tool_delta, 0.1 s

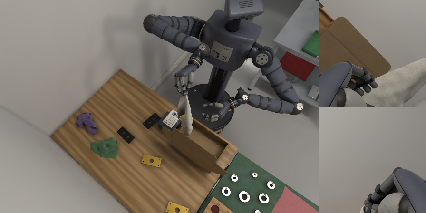R 76 859 494, -4 57 -82, -84 -46 -28, 0, tips 14 42 125, 20 50 125, 4 47 126, -13 47 121, -27 49 110. L 193 1054 496, -98 9 17, 17 0 98, 40, tips 15 -19 124, 21 -74 126, 4 -74 125, -12 -74 122, -28 -77 109. Base. Camera 1386, -4 89 44, 100 5 0

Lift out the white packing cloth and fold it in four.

R500500500500500500501t503518493i499488496m501495497r500500500l500500500 L500500500t500500500m500500500l500500500
